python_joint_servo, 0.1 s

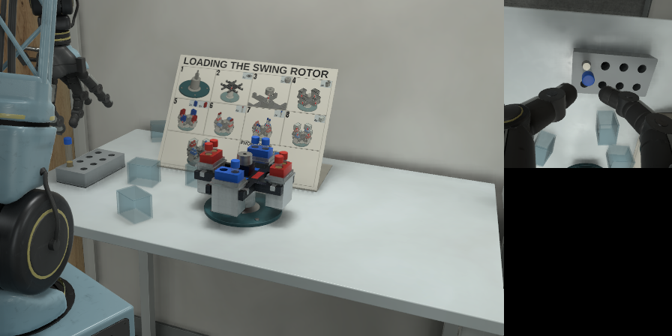R joints -28 16 29 109 -11 56 40, 424 460 147, 5 2 -100, 93 37 5, 25, tips 0 -25 176, 30 124 157, 0 23 178, -30 125 157. Torso joints 321. Base. Camera -213 -663 514, 70 61 -36, 67 -74 3
arm.servo_j([-0.482, 0.272, 0.507, 1.896, -0.194, 0.971, 0.694])
arm.gripper.move(0.025)
arm.move_thumb(0.000, -0.025, 0.176)
arm.move_index(0.030, 0.124, 0.157)
arm.move_middle(0.000, 0.023, 0.178)
arm.move_ring(-0.030, 0.125, 0.157)
torso.move(0.321)
base.move(0.000, 0.000, 0.000)

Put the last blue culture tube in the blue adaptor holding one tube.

arm.servo_j([-0.460, 0.286, 0.543, 1.901, -0.214, 0.958, 0.716])
arm.gripper.move(0.024)
arm.move_thumb(0.000, -0.025, 0.175)
